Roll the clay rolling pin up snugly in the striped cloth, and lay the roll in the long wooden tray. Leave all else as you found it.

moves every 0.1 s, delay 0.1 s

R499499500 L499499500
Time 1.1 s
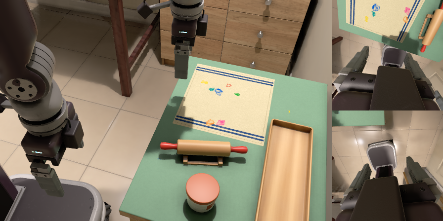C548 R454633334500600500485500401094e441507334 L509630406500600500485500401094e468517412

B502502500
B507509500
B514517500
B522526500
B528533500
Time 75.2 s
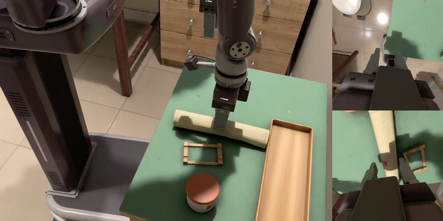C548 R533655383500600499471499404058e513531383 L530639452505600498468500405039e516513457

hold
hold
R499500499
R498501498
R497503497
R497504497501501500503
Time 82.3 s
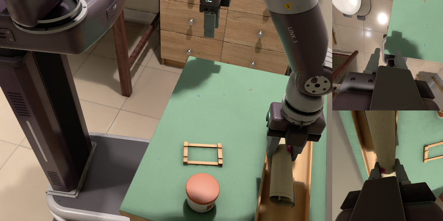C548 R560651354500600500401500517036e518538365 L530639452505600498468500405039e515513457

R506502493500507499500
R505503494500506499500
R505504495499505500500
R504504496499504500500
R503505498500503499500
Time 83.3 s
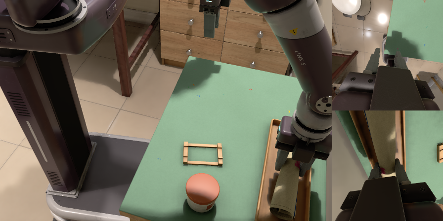C548 R565657349500600500405500531036e520547362 L530639452505600498468500405039e515513457

R499506500
R499504501
R499501501500501500500
hold
hold
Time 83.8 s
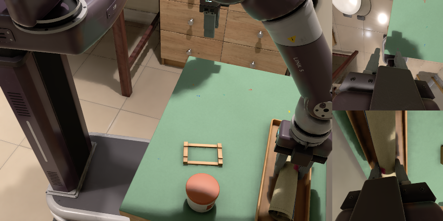C548 R565660349500600500405500532036e520550362 L530639452505600498468500405039e515513457

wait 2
R500499501
R500500500
R500501500
R499501500
R499501501
R499501501
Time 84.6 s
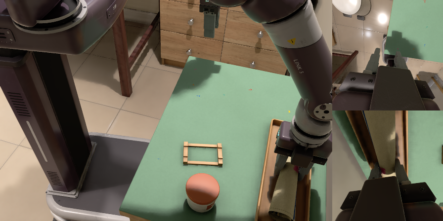C548 R566660349500600500405500532036e520551362 L530639452505600498468500405039e515513457

R500501501
R500501500
R499501500
R499501500
R499501500
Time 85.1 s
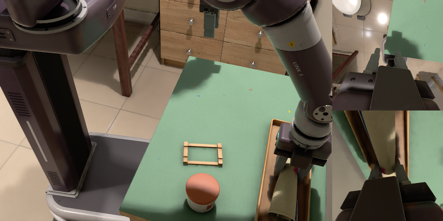C548 R566662349500600500405500532036e521553362 L530639452505600498468500405039e515513457

R499499500
hold
hold
hold
hold
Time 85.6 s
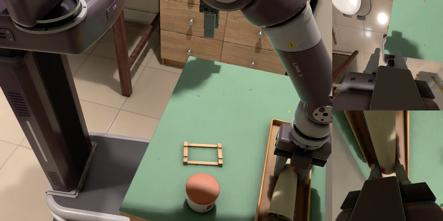C548 R566662349500600500405500532036e521553362 L530639452505600498468500405039e516513457

hold
R499499501500500500490
R499499500500500500490
R499499500500500500505
hold
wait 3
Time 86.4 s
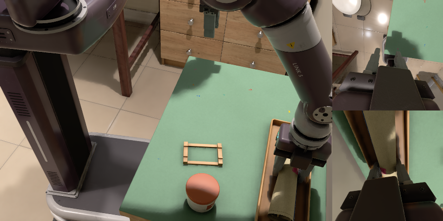C548 R566662349500600500405500532041e520553362 L530639452505600498468500405039e515513457

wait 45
R499499501500500500505
hold
R499499500500500500505
hold
hold
hold
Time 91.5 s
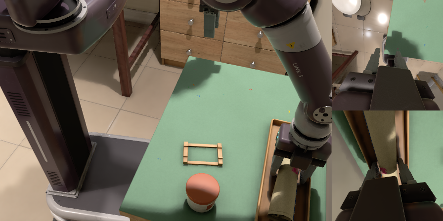C548 R566662349500600500405500532051e521553362 L530639452505600498468500405039e515513457

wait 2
R500497501500500500505
R500495501500499499503
R500493501
R500491501
R500487501
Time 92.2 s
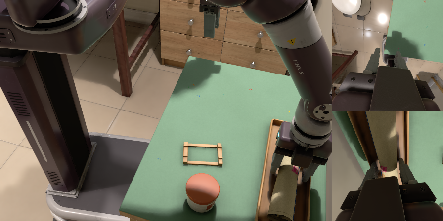C548 R566660349501600500405501531054e520551362 L530639452505600498468500405039e515513457

R500485502
R499482501
R498480500500500501505
R498478499
R497479500500500500500
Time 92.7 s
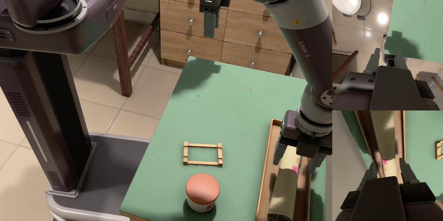C548 R566651349500600500405500531059e520544363 L530639452505600498468500405039e516513457

R496482501
R494484502500500500504
R490485503
R487485503500500500506
R485486504
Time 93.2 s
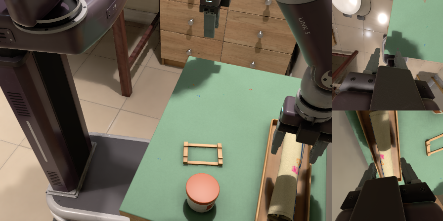C548 R563643350501600500405501531069e517535363 L530639452505600498468500405039e516513457

R483487504500500501506
R483488505
R483489505500500501507
R482490505
R480491504500500500508
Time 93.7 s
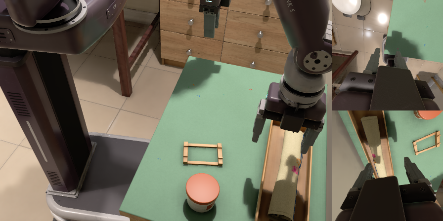C548 R554636352500600500405501531082e513525364 L530639452505600498468500405039e516513457

R479491504
R478491505500500501504
R483493505
R489496504
R494498502
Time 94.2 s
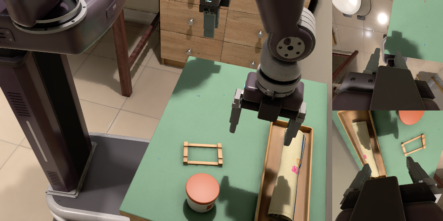C548 R545633354500600499405501531094e507518366 L530639452505600498468500405039e516513457

hold
hold
hold
hold
hold
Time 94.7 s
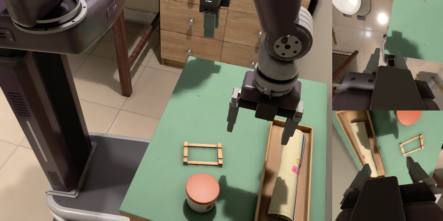C548 R544633355500600500405500531094e507517366 L530639452505600498468500405039e516513457

hold
hold
hold
hold
hold
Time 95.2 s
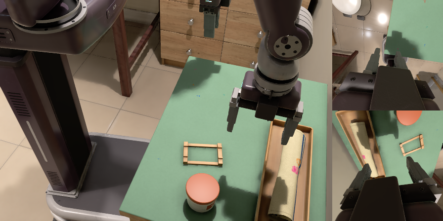C548 R544633355500600500405500531094e507517366 L530639452505600498468500405039e516513457

done
